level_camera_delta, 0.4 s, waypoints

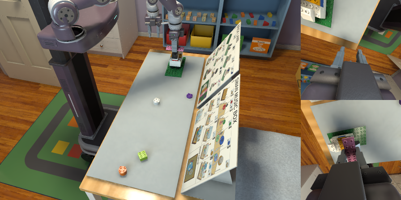R 92 721 1133, 2 100 0, -24 0 -97, 31. L -22 727 1301, -1 100 0, -99 -1 11, 40. Base. Camera 873, -4 70 71, 100 6 0

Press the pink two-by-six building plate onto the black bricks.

R504502500500500500469 L500500500 B500500500
